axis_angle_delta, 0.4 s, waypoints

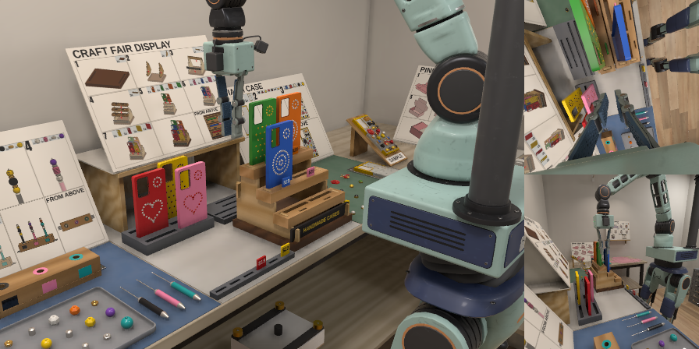R 507 57 268, -2 -1 -100, -100 -1 2, 18. Base. Camera -320 854 575, 64 -69 -34, -73 -68 0

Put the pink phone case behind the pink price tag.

position: 9.3 4.7 -6.7; rotation: -0.02 -1.00 -0.02 1.3
base: 0.0 0.0 0.0
